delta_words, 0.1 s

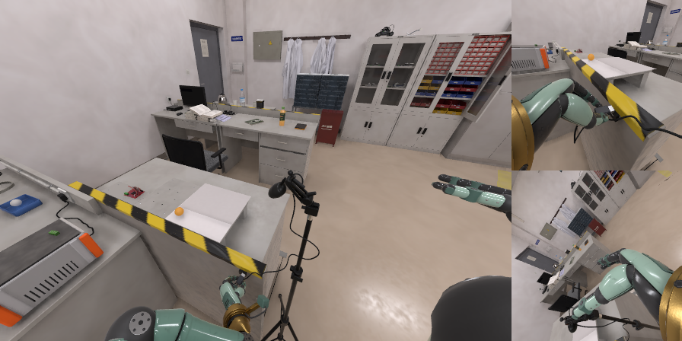R 275 151 191, -68 3 73, 69 34 64, 81, tips 13 -10 103, 18 89 104, 3 90 105. L -53 595 262, 31 66 68, 87 10 -48, 4, tips 12 -28 104, 13 -51 105, 5 -37 53. Camera 1510, 0 55 84, 100 0 0

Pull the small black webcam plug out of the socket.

R right 0 tipaway 0 L right 15 up 31 away 9 tipaway 6 cw 5 tipleft 4 close 4t502491498i502511496
